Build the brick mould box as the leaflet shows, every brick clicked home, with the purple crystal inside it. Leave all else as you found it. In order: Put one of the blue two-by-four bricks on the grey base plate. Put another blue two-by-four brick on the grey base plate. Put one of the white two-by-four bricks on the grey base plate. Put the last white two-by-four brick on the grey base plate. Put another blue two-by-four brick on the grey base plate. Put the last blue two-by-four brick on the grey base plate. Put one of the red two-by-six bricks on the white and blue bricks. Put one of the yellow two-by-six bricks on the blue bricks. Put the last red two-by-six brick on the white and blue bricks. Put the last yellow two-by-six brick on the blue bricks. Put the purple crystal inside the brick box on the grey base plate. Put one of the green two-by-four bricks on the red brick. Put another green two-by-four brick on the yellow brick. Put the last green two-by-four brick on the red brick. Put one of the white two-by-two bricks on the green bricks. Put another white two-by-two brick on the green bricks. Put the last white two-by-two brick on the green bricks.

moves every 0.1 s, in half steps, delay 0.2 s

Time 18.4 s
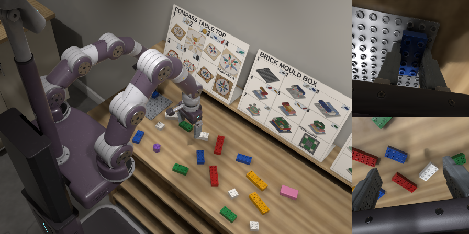C548 R518817515500600500442500581094e485706485 L476859607500600501565499576031e438756572

L497518500
hold
hold
hold
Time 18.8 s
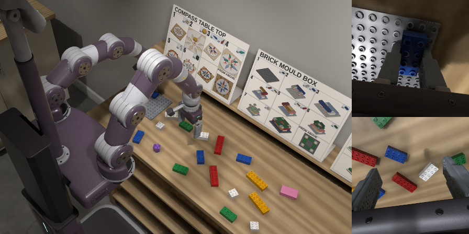C548 R518817515500600500442500581094e485706485 L476860607500600501565499576031e438757572

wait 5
L498506501
L497510500
hold
L496512498
hold
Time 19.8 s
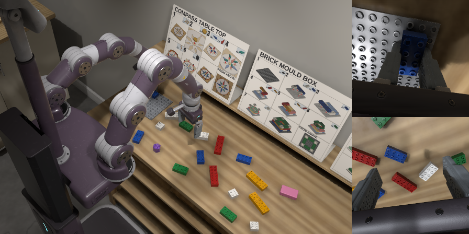C548 R518817515500600500442500581094e485706485 L476860608500600501565499576031e438756572

hold
L496506498
L496504498
L496502498
hold
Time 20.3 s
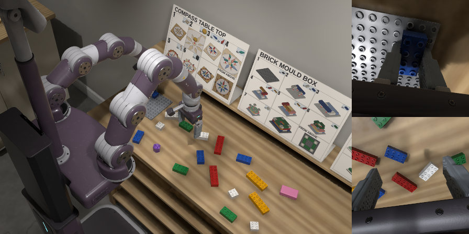C548 R518817515500600500442500581094e485706485 L476860608500600501565499576031e438756572

hold
L496502498500500500518
hold
hold
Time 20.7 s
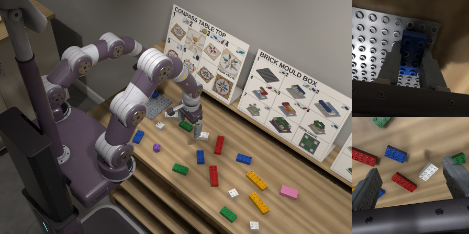C548 R518817515500600500442500581094e485706485 L476860608500600501565499576031e438756572

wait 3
L499494498
L499482498
L499466498
L499452496
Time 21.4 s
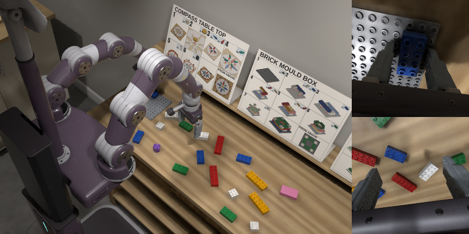C548 R518817515500600500442500581094e485706485 L476860607500600500565500576049e438756572

L497448482500506500500
L490454464500516500500
L486468448500526500500
L483484438500534500500
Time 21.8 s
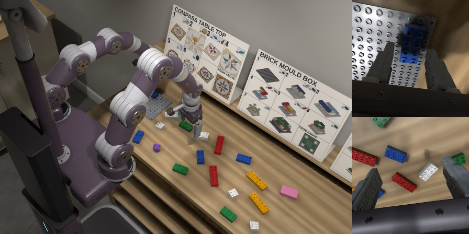C548 R518817515500600500442500581094e485706485 L476851606500600501566499575049e437748570

L482496431498538501500
L481498429498538501500
L481498429498538501500
L481498429498538501500
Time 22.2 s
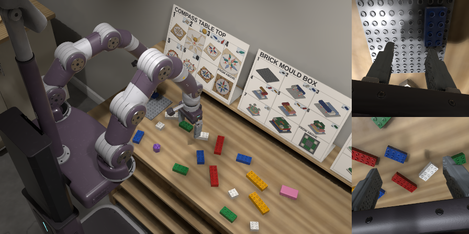C548 R518817515500600500442500581094e485706485 L473847594501600501582499557049e436738563

L484498429498538501500
L485498428500540500500
L484498429500540500500
L482500431498538501500
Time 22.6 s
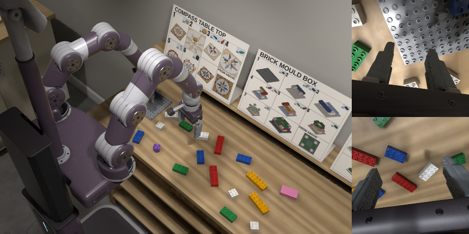C548 R518817515500600500442500581094e485706485 L470847579500600501595499532049e436733555

L482502431498538501500
L483500432498538501500
L483498432498538501500
L481498432498538501500
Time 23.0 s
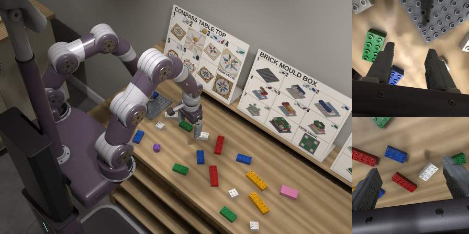C548 R518817515500600500442500581094e485706485 L467847564500600501600500503049e437729547

L479500430497538500500
L481500429499538498500
L484506437500530500500
L489516453498516501500
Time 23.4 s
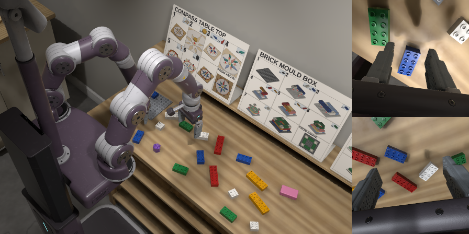C548 R518817515500600500442500581094e485706485 L464847549500600500597500475049e437726539

L493524470498506501500
L497526487
L499518496499500498500
L497508500
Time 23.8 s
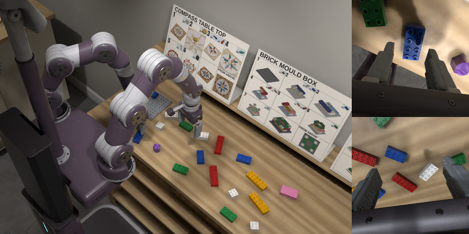C548 R518817515500600500442500581094e485706485 L462850538499600501592501461049e439727533

hold
hold
hold
L499504498
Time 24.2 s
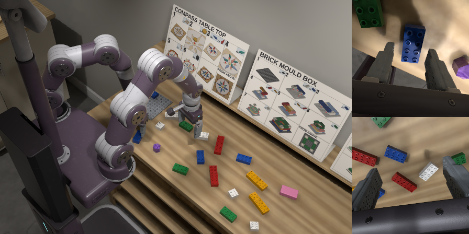C548 R518817515500600500442500581094e485706485 L462853538500600500592500461049e440729533

L500512497500498500500
L503520498500496500500
L503524498500496500500
L502524499
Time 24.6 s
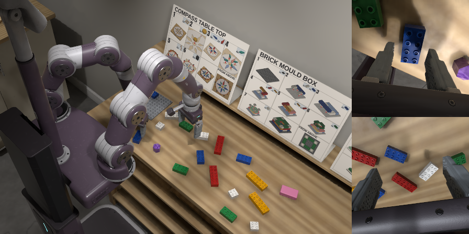C548 R518817515500600500442500581094e485706485 L462854538500600500592500461049e441730533

L500524500500498500500
L497518500500496500500
L497512500
hold
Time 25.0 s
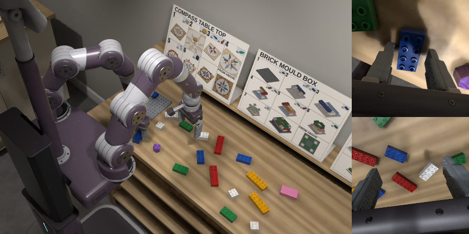C548 R519817515500600500442500581094e485706485 L463860538499600500593501463049e444736533

hold
L497498500
hold
hold
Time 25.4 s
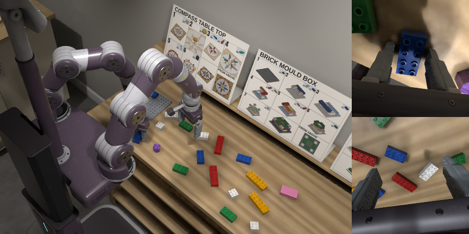C548 R518817515500600500442500581094e485706485 L463861538500600500593500464049e444737533

hold
L497498500502500499460
L497498500502500499460
L499500498500500500460
L499500498499500498490
L497500500499500498490
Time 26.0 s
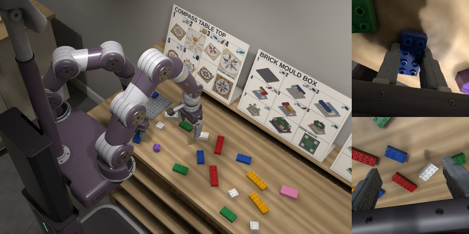C548 R519817515500600500442500581094e485706485 L463861538500600501593500464031e444737533

L497500500500500500490
hold
hold
hold
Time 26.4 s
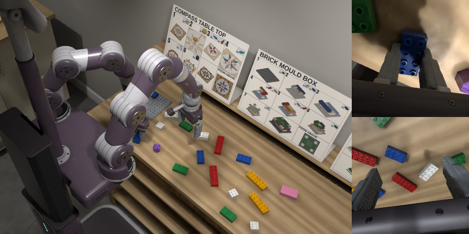C548 R519817515500600500442500581094e485706485 L463861538500600500594500465031e444737533

hold
L497488500
L497474500
L500458503500494500500
L503450510500486500500
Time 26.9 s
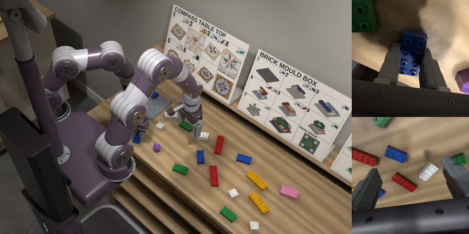C548 R519817515500600500442500581094e485706485 L463861538500600500594500465031e444736533

L513458530498476501500
L520472550498468501500
L528486559500462500500
L530494563502462499500
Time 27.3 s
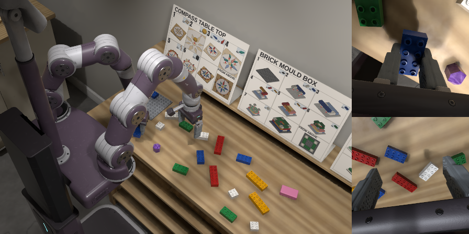C548 R518817515500600500442500581094e485706485 L465851542500600500597500477031e440729536

L529496564501462502500
L529496564501462502500
L527498562502462499500
L527498562502462499500
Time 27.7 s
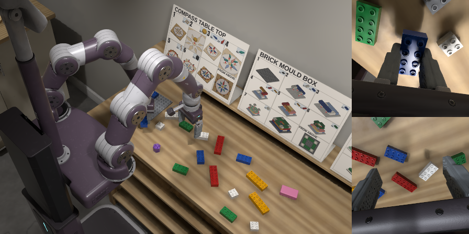C548 R519817515500600500442500581094e485706485 L470850554500600499600500502031e440731542

L527498565502462499500
L527498565502462499500
L529496564502462499500
L529496564502462499500
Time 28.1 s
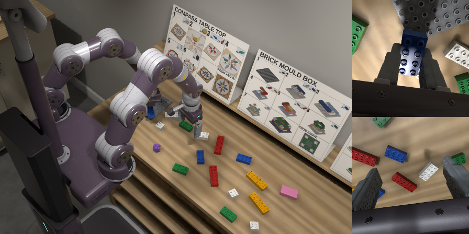C548 R518817515500600500442500581094e485706485 L476850568500600499595501530031e441735550

L529498564500462500500
L527498562500462500500
L526500563502464499500
L523502563502466499500
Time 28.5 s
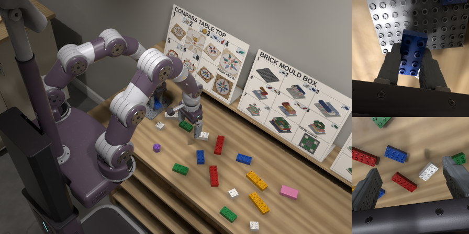C548 R518817515500600500442500581094e485706485 L483849582500600499583501556031e442741557

L519514548502476499500
L513526530502486499500
L505528514
L500522503
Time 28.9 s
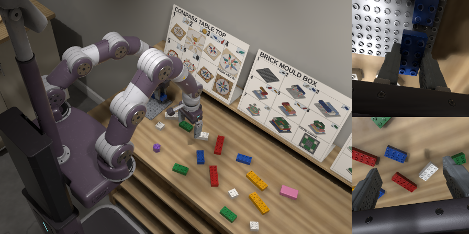C548 R518817515500600500442500581094e485706485 L488852596500600499566501575031e444752564

L498512497
hold
hold
hold
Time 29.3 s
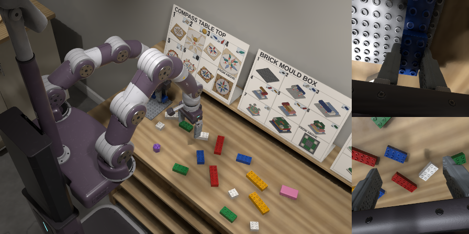C548 R518817515500600500442500581094e485706485 L489856597500600499565500576031e444755565

L497500500
L497504500
L497506500501500502500
L498506501
L500504500
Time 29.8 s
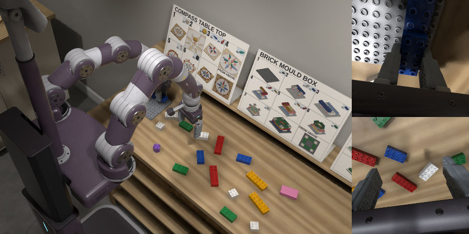C548 R518817515500600500442500581094e485706485 L489856597500600499565500576031e444755565

L499504498502500499500
L499504498
L497502500
hold
